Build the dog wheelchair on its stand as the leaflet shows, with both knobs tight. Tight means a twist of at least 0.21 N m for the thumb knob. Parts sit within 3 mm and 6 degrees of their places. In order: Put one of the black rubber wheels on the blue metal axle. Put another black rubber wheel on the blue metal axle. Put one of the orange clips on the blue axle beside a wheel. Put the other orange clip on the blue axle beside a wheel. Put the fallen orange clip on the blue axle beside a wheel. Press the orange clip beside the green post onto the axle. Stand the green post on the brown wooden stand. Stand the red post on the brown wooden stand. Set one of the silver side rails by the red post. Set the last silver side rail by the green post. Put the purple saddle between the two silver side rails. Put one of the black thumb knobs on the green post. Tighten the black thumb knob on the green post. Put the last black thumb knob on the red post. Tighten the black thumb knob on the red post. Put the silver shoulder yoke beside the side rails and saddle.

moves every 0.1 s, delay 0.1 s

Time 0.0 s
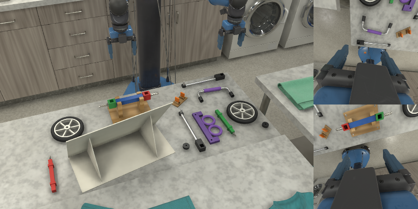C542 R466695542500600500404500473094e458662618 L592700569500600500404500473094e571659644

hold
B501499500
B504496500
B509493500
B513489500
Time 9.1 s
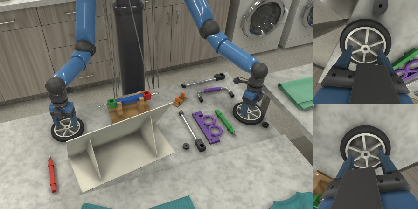C542 R401758493500600500401500514072e418705571 L616759520500600500431500428072e568685582

R500505501 L501504500500497500500
R499506500500501500500 L501505500
R499506500 L500505500
R500506500 L499506501
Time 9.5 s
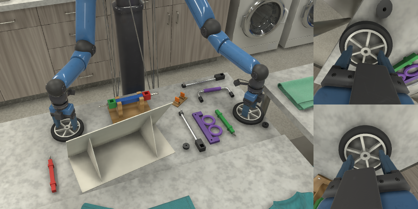C542 R401761493500600500402500519072e417705571 L617761520500600501434500425072e569683581

R500507501 L500507500
R500508500 L500507500
R500507500 L500506500
R500505499 L500505500
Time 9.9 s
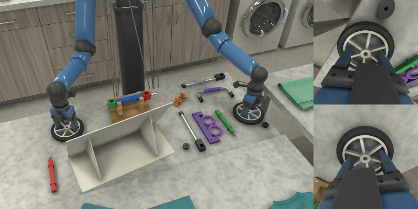C542 R401764493500600500402500518072e417705571 L617764520500600500434500425072e570682580

R500503500 L500503500e500502500
R501501500 L500502500
hold
hold
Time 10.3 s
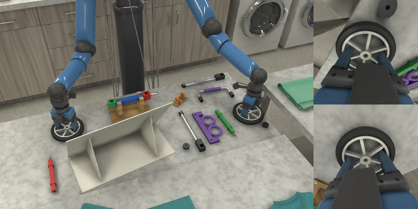C542 R401766493500600500402500518072e418706571 L617766520500600500434500425072e570682580

hold
R499500500500500499473 L500500500500500500473
hold
L500499500
hold
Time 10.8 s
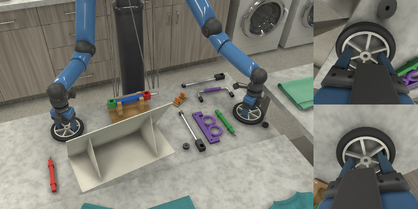C542 R401765493500600500402500518062e417706571 L617766520500600500434500425070e570682580

hold
hold
hold
hold
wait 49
